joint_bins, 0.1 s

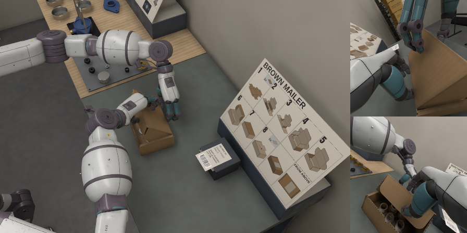R joints 101 48 -81 125 24 -61 73, 720 -29 152, 35 20 -91, 88 27 40, 54, tips 22 20 153, 30 94 154, 6 95 155. L joints 99 23 -68 66 105 -74 -52, 825 -8 69, -14 -9 -99, -3 100 -8, 52, tips 20 -22 153, 30 -94 154, 6 -94 155. Torso joints 427. Base. Camera 488 -785 1201, 26 53 -81, 90 -44 0

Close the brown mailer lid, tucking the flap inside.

121 129 127 132 111 128 136 110 128 129 128 128 128 128 128 128 128 128 128 128 128 128 128 128 111 128 128 128 128 128 129 128 128 128 128 128 128 128
